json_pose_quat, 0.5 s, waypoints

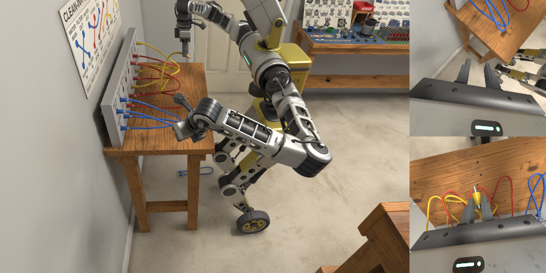R 340 -256 1021, 1 5 -100, 3 100 6, 16. L 393 310 1014, 24 -51 -83, -90 -43 0, 31. Base. Camera 442 920 1590, -14 -71 -69, -99 15 4
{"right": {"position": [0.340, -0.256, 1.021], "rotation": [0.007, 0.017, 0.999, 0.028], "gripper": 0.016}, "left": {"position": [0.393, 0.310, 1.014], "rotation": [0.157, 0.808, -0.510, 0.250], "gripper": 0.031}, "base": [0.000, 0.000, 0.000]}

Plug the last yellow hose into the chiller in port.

{"right": {"position": [0.375, -0.165, 1.101], "rotation": [0.048, 0.277, 0.950, 0.132], "gripper": 0.000}}
